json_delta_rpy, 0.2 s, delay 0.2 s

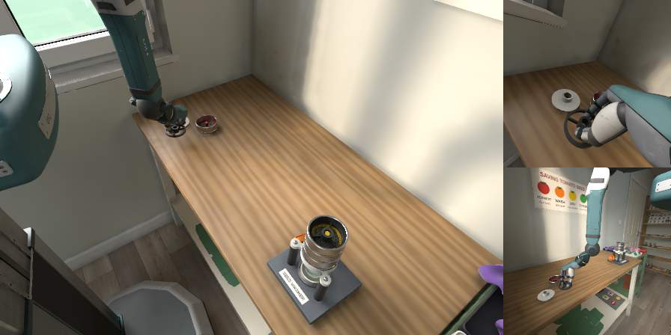R 375 421 58, -14 29 -95, 89 45 0, 8, tips 15 31 124, 15 64 125, 7 45 62. Camera 259 -436 718, 30 62 -72, 90 -43 0

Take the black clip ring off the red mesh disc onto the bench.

{"arm": {"position": {"x": -0.6, "y": 1.0, "z": -10.9}, "rotation": {"roll": 0.0, "pitch": -0.1, "yaw": 0.3}, "grip": 0.00}}
